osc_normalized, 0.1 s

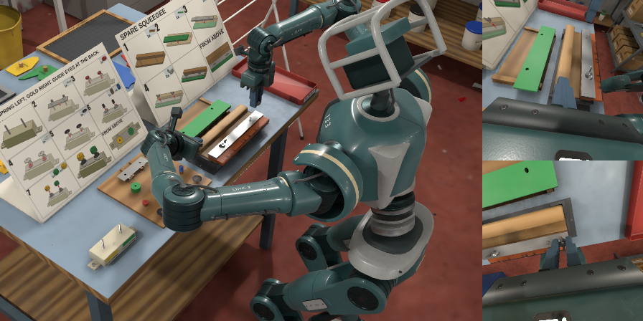R 418 -101 92, 0 1 -100, -1 -100 -1, 14. L 467 119 63, 0 -84 -55, -100 1 -1, 0. Base. Camera -297 1146 1227, 37 -62 -69, -83 -56 5

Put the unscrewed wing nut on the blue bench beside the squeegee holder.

[0.037, -0.140, -0.035, 0.000, 0.000, 0.000, 1.00, 0.000, 0.000, 0.000, 0.000, 0.000, 0.000, 1.00, 0.000, 0.000, 0.000]
